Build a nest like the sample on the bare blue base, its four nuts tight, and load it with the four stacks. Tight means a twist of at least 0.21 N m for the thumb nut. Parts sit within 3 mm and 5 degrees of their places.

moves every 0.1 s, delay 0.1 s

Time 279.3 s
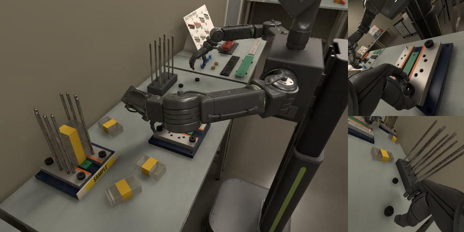C537 R539650564500600500403500475045t513511605i517569605m503569605r489569602l477571591e635600572 L489659439499600499422499438038t513486604i520435605m505436605r492466555l482468550e510589371

L501499498501441500500
L501500498500441500500e522502464
L501499500501442500500e520505470
L502499501501444501500e516509477
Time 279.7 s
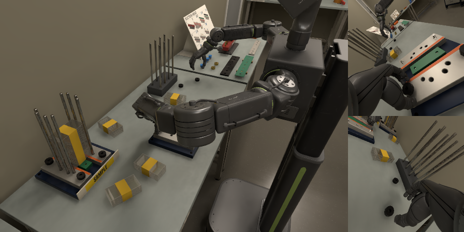C537 R539650563500600500403500475045t513511605i517569605m503569605r489569602l477571591e635600572 L489659438499600498479497402038t513486604i520435605m505436605r492466555l482468550e517588358

L503498502501444501500e512514482
L502498502501443501500e506513491
L501499501501442501500
L499498501502441502500
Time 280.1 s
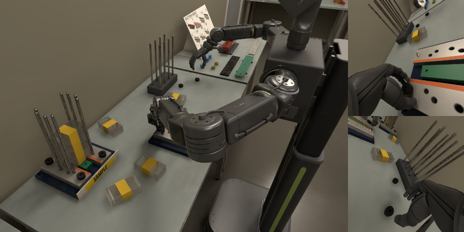C537 R539650563500600500403500475045t513511605i517569605m503569605r489569602l477571591e635600572 L490659438501600497545496411038t513486604i520435605m505436605r492466555l482468550e522592351

L499498501501441503500e483505521
L499498500501441503500e477501532
L500499500500442502500e474496541
L501500501500444501500e471473555
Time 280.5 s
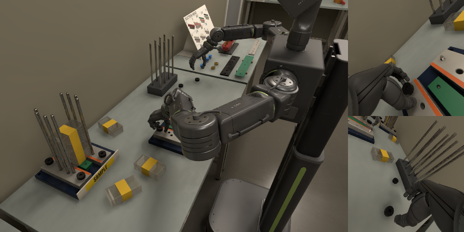C537 R539650563500600500403500475045t513511605i517569605m503569605r489569602l477571591e635600572 L490659439502600499592498460038t513486604i520435605m505436605r492466555l482468550e518594357

L502500501499445500500e473446572
L500499499498444501500e480431584
L498496496497448501500e491439577
L498496495497456501500e498458562
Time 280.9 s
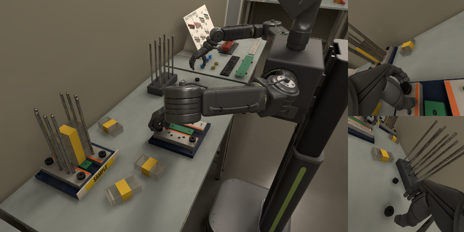C537 R539650563500600500403500475045t513511605i517569605m503569605r489569602l477571591e635600572 L490660440503600502597497525038t513486604i520435605m505436604r492466556l482468550e509580377

L499497496498470501500e500477540
hold
L500499498499494500500
hold
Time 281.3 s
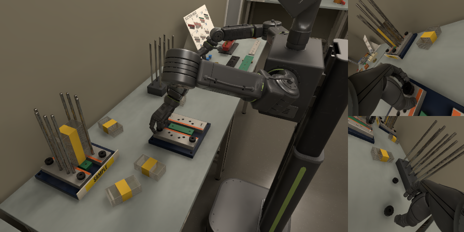C537 R539650564500600500403500475045t513511605i517569605m503569605r489569602l477571591e635600572 L490659439501600501579499562038t513486604i520435605m505436605r492466556l482467550e509569393

hold
hold
Lt500495500i500505500m500504501
hold
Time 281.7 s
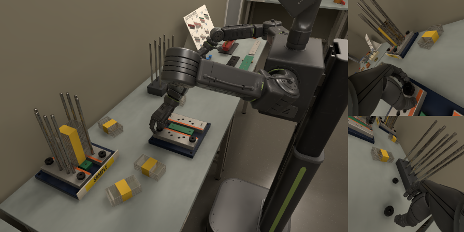C537 R539650564500600500403500475045t513511605i517569605m503569605r489569602l477571591e635600572 L490659439501600500578499563037t513485604i520436605m505436605r492466556l482467550e508569394

Lt500495500i500505500m500504500
Lt500496500i500505500m500505500
Lt500496500i500505500m500505500
Lt500496500i500505500m500505500
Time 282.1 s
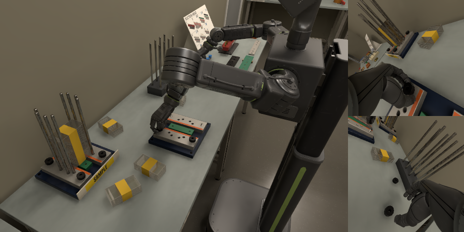C537 R539650564500600500403500475045t513511605i517569605m503569605r489569602l477571591e635600572 L490659439501600500578499563026t513480604i520442605m505442605r492466556l482467550e508569394

Lt500496500i499500500m500501500
Lt500496499i499503499m500503499
Lt501489497i499506498m500506497r500500498l500500498
Lt502483495i499510497m500509496
Lr500500497l501500498
Lt502483495i499510498m499509497l501500498
Lt501489497i499507499m499506498r500500498
Lr500500498l500500498
Lr500500498l500500498
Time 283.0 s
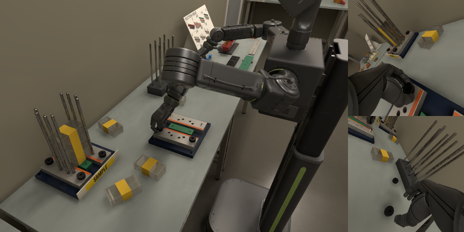C537 R539650564500600500403500475045t513511605i517569605m503569605r489569602l477571591e635600572 L490659439501600500578499563021t512478604i520444606m505444605r492466552l483467547e508569394

Li499507498r500500498l500500498
L501500499500505500500e502495503
L501500500500513500500t502488497r500500498l500499498e503493499
L501500500500524500500e504492490
L501500499500536500500e505494479
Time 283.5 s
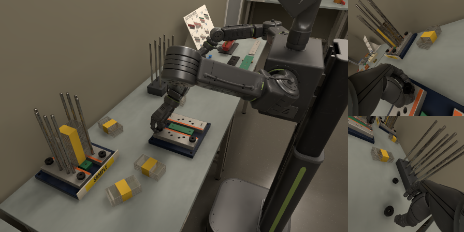C537 R539650564500600500403500475045t513511605i517569605m503569605r489569602l477571591e635600572 L490659439501600500581499558021t513478604i520444605m505444605r492466550l483467545e509568394

L501500499500544500500t501487497i499508498m501507498r500499499l500499499e505503463
L501500499500548500500t501485496i499509498e506519446
L501500500501548500500t501483495i499510497m500508497e509533435
L501499500501548500500m500509497r499499499l500499500e514541433
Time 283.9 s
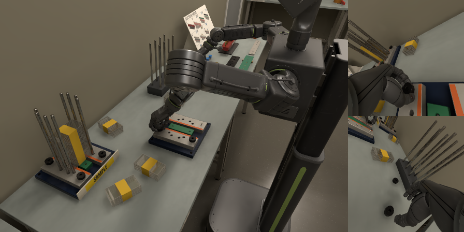C537 R539650564500600500403500475045t513511605i517569605m503569605r489569602l477571591e635600572 L490659439501600499599499515021t513477604i520443605m505444605r492465548l482466543e511568383

L501499500501548500500e518542437
L501500499501548500500e521539445
L501500499501549501500e522533455
L501499499501549501500e520527466
